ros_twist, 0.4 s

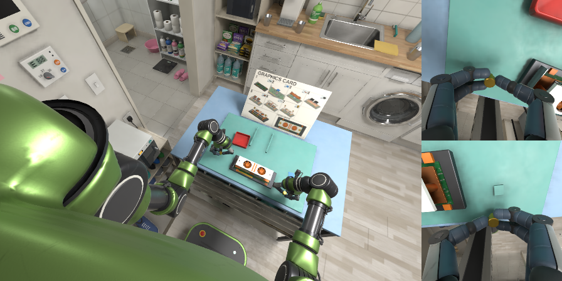R 463 -178 56, 0 0 -100, 0 -100 0, 8, tips 0 -13 129, 12 11 130, -12 13 131. L 520 186 54, 0 0 -100, 25 -97 0, 8, tips 0 13 129, 12 -11 130, -12 -14 131. Base. Camera 96 32 916, 47 24 -85, 46 -89 0

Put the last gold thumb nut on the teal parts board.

right_twist: {linear: {x: 0.001, y: 0.000, z: -0.055}, angular: {x: 0.00, y: 0.00, z: 0.00}}
right_gripper: {position: 0.000}
right_thumb: {thumb_x: 0.000, thumb_y: 0.000, thumb_z: 0.000}
right_index: {index_x: 0.000, index_y: 0.000, index_z: 0.000}
right_middle: {middle_x: 0.000, middle_y: 0.000, middle_z: 0.000}
left_twist: {linear: {x: 0.000, y: 0.002, z: -0.053}, angular: {x: 0.00, y: 0.00, z: 0.00}}
left_gripper: {position: 0.000}
left_thumb: {thumb_x: 0.000, thumb_y: 0.000, thumb_z: 0.000}
left_index: {index_x: 0.000, index_y: 0.000, index_z: 0.000}
left_middle: {middle_x: 0.000, middle_y: 0.000, middle_z: 0.000}
cmd_vel: {linear: {x: 0.000, y: 0.000}, angular: {z: 0.000}}
